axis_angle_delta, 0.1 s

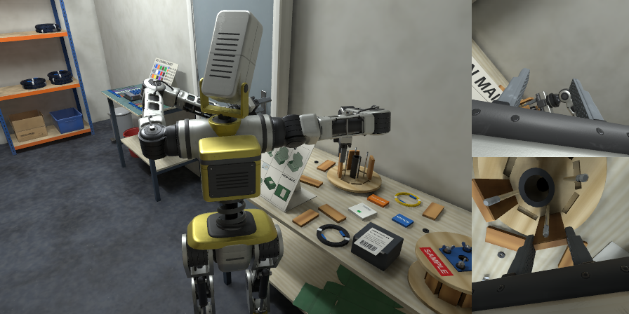R 336 -550 923, 0 0 -100, -97 26 0, 45. L 406 -205 1170, 50 -87 0, -56 -32 77, 62. Base. Camera -932 86 1620, 88 -11 -46, -13 -99 -2

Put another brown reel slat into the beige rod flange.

right position: 0.1 0.0 -0.4; rotation: 0.89 -0.41 0.19 0.2; gripper: 3.5
left position: 0.0 0.0 0.0
base: 0.0 0.0 0.0
